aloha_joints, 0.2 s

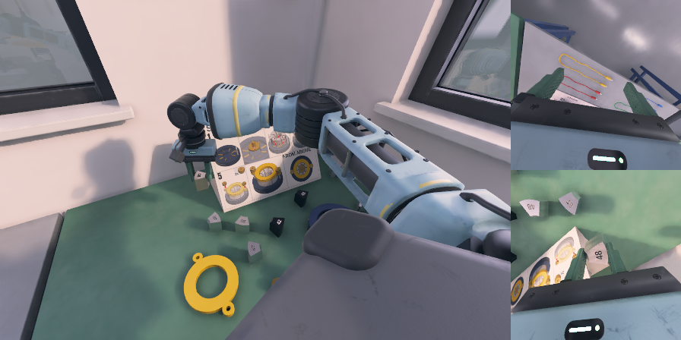R joints 119 37 -99 72 96 -86 79, 609 -275 145, 0 0 -100, 69 72 0, 37. L joints 16 114 10 86 114 -93 0, 408 581 306, 0 0 -100, 0 100 0, 110. Torso joints 436. Base. Head -45 38. Camera 159 -61 540, 56 -56 -62, -71 -71 0
[0.284, 1.988, 0.167, 1.501, 1.982, -1.628, 0.004, 1.00, 2.071, 0.637, -1.725, 1.254, 1.670, -1.499, 1.373, 0.34, 0.436, 0.000, 0.000, 0.000, -0.785, 0.663]

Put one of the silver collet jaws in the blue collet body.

[0.285, 1.988, 0.166, 1.501, 1.982, -1.628, 0.004, 1.00, 2.116, 0.794, -1.749, 1.470, 1.672, -1.501, 1.534, 0.25, 0.436, 0.000, 0.000, 0.000, -0.785, 0.663]
